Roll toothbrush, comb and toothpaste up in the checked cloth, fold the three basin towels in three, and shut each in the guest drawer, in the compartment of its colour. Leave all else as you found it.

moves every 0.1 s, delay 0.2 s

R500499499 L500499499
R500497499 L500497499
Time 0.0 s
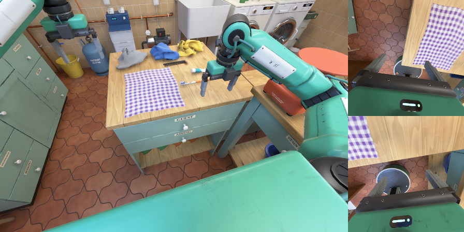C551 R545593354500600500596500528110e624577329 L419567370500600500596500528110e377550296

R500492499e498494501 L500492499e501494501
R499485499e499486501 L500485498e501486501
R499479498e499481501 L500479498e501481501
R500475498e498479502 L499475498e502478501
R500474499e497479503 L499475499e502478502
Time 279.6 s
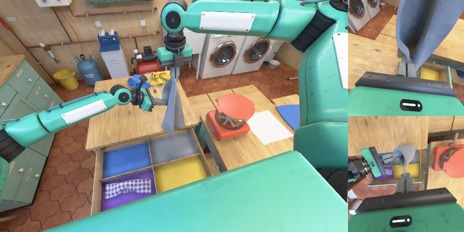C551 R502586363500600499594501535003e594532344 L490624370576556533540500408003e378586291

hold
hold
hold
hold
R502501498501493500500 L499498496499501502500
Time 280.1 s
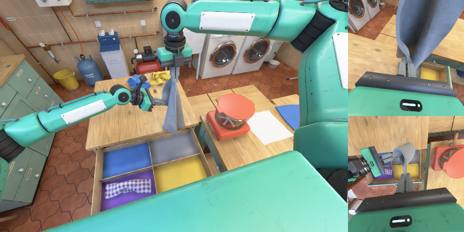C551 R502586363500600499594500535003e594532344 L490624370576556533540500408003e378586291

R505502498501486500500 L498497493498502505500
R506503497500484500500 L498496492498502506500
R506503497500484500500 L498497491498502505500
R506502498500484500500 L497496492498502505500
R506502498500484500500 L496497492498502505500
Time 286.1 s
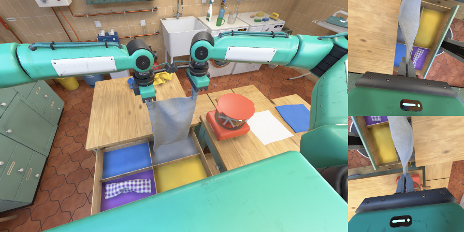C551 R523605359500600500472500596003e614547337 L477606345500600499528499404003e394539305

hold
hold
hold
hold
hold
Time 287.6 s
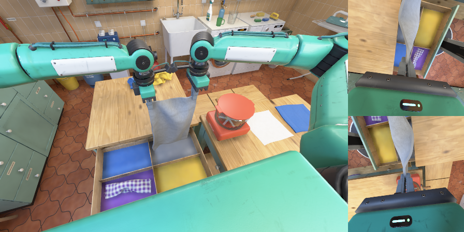C551 R523605359500600500472500596003e614547337 L477606345500600499528499404003e394539305

R503499503 L502499502 B496505500
R503498504 L503499504 B495506500
R504498505 L504499506 B494507500
R506499507 L506499508 B493509500
R507499509 L508499509 B492510500
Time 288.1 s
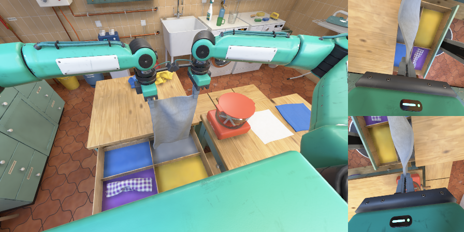C551 R525605361500600500472500596003e615548337 L479606347500600499528499404003e396540306

R508499510 L508499509501500500500 B492511500
R508499510 L507499510 B492512500
R509499511e502497498 L508499511 B491513500
R508499511e503498498 L508499511 B490513500
R509498511 L509499510 B490513500
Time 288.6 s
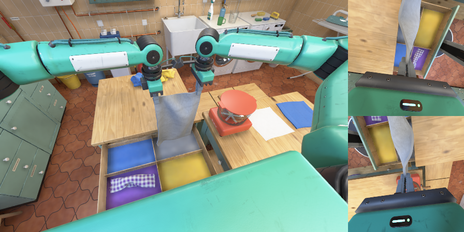C551 R529605367500600499472500596003e617548336 L483606353500600499528499404003e401540309

R509498510 L509499510 B490512500
R508499510 L509499511 B491512500
R508499511 L508499511 B492512500
R507499510 L507499509 B492511500
R506499508 L505499508e512500504 B493509500
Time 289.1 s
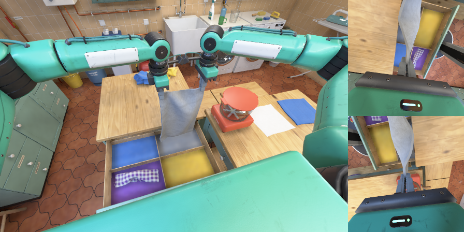C551 R534605374500600500472500596003e619548335 L488605360500600499528499404003e408542312

R506499505 L505499506e511498503 B494508500
R505499505 L505499505e510500503 B495507500
R503499504 L503499504e506503502 B496505500
R501498502 L502498502 B497503500
R500499500
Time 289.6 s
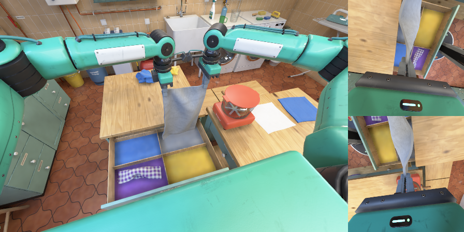C551 R538605378500600500472500596003e620549334 L492606365500600500528500404003e413541314

R500499499
hold
hold
hold
hold
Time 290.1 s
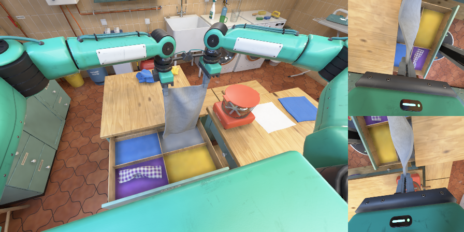C551 R538605379500600500472500596003e620549333 L492606365500600500528500404003e414542313

hold
hold
hold
hold
hold
hold
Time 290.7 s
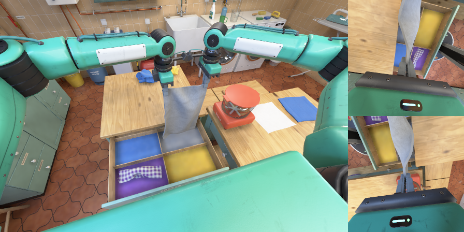C551 R538605379500600500472500596003e620549333 L492605365500600500528500404003e414542313

R497504503 L496505503
R495510507 L492510507
R493513510 L490514510
R492513511 L489515511
R492514510 L489515510
R493514509 L490515510
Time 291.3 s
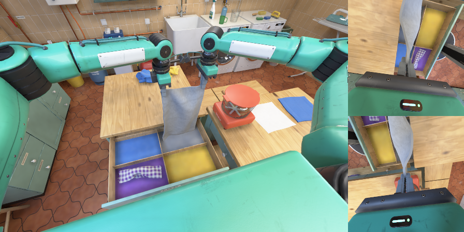C551 R536610382500600499472501596003e617550335 L489610369500600499528499404003e414544314

R493513510501501500500 L490514510501501500500
R492514510 L490515510
R492514511 L489515510500501500500
R492513511 L490514510e505508502
R493512510 L491514510
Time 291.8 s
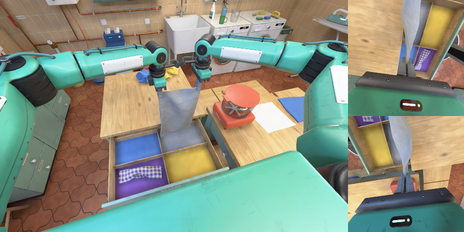C551 R532618389500600500473500596003e612554339 L484619375500600500527500404003e413550314

R494510508 L492512508
R496506504 L495507504
hold
L499498498
hold
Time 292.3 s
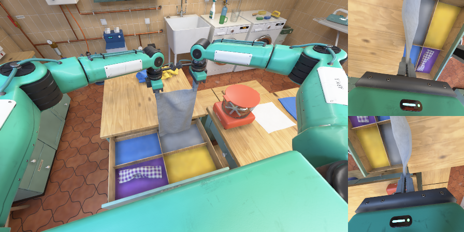C551 R530624393500600500473500596003e607556342 L481625379500600499527499404003e414554314

hold
hold
L498499499
R498498499
hold
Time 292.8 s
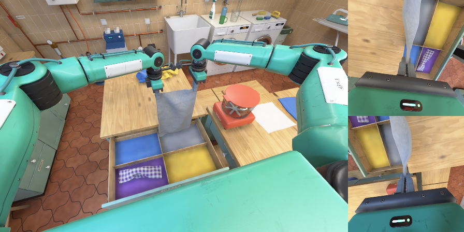C551 R530624393500600500473500596003e607556342 L480625380500600500527500404003e414554315

hold
hold
hold
hold
hold
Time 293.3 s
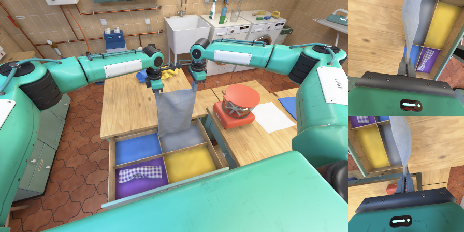C551 R529623393500600500473500596003e607556342 L480625380500600500527500404003e414554315

hold
hold
hold
hold
hold
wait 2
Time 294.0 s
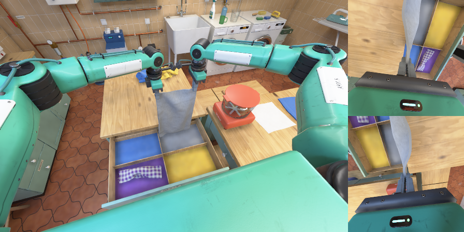C551 R529624393500600500473500596003e607556342 L480625380500600500527500404003e414554315

hold
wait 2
R501499499e498499501 L501499499
R503500500e498498501 L503499500
R505500501 L505500501
R506501501 L506501500
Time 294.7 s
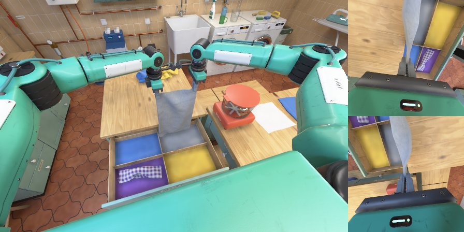C551 R530624393500600500473500596003e607556342 L480625380500600500527499404003e414554315

R506501498 L505501497
R504502494 L503502493
R502502491 L502503491
R501503489 L501503490
R502503489 L501503490
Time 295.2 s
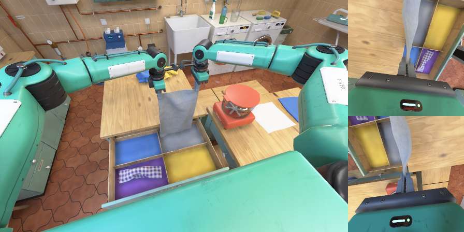C551 R533625393500600500473500596003e609556341 L483626379500600500527500404003e416555315

R502503490 L502503490
R502503490 L502503490
R502503490 L502504489
R502505488 L502505488
R502507487 L503506487
